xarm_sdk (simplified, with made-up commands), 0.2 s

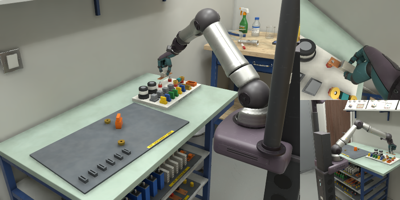R 655 -283 88, 0 0 -100, 100 1 0, 12, tips 15 28 124, 15 64 125, 7 45 63, -10 43 56, -22 41 51. Base. Camera -256 1037 654, 56 -72 -41, -80 -60 -4
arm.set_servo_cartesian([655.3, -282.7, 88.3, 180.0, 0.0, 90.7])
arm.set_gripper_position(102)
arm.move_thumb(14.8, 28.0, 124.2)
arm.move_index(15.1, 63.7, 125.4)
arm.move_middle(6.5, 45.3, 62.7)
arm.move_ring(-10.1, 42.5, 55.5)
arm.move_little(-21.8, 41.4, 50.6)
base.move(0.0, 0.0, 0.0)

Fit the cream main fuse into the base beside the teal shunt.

arm.set_servo_cartesian([655.3, -283.0, 76.5, 180.0, 0.0, 89.7])
arm.set_gripper_position(0)
arm.move_thumb(16.0, 41.9, 120.3)
arm.move_index(17.2, 50.3, 120.9)
arm.move_middle(6.5, 44.5, 63.4)
arm.move_ring(-10.6, 42.1, 55.7)
arm.move_little(-21.4, 41.4, 50.5)
